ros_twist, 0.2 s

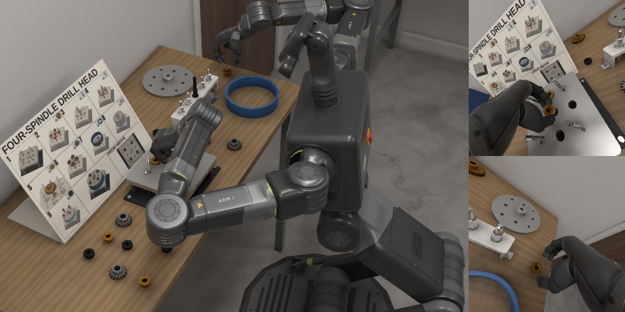R 410 -455 60, 0 0 -100, 94 -35 0, 42, tips 15 18 124, 24 75 125, 6 75 125, -10 40 66, -21 39 60. L 439 67 96, 1 -2 -100, -100 8 -1, 20, tips 14 -30 124, 23 -64 125, 6 -65 125, -10 -43 56, -22 -42 51. Camera -45 1357 1391, 17 -71 -68, -97 -23 0

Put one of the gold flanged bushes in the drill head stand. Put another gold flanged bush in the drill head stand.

right_twist: {linear: {x: 0.001, y: 0.002, z: -0.010}, angular: {x: 0.00, y: 0.00, z: 0.00}}
right_gripper: {position: 0.042}
right_thumb: {thumb_x: 0.000, thumb_y: 0.000, thumb_z: 0.000}
right_index: {index_x: 0.000, index_y: 0.000, index_z: 0.000}
right_middle: {middle_x: 0.000, middle_y: 0.000, middle_z: 0.000}
right_ring: {ring_x: 0.000, ring_y: 0.000, ring_z: 0.000}
right_little: {little_x: 0.000, little_y: 0.000, little_z: 0.000}
left_twist: {linear: {x: -0.001, y: -0.002, z: -0.010}, angular: {x: 0.03, y: 0.01, z: 0.00}}
left_gripper: {position: 0.005}
left_thumb: {thumb_x: 0.000, thumb_y: 0.000, thumb_z: 0.000}
left_index: {index_x: 0.000, index_y: 0.000, index_z: 0.000}
left_middle: {middle_x: 0.000, middle_y: 0.000, middle_z: 0.000}
left_ring: {ring_x: 0.000, ring_y: 0.000, ring_z: 0.000}
left_little: {little_x: 0.000, little_y: 0.000, little_z: 0.000}
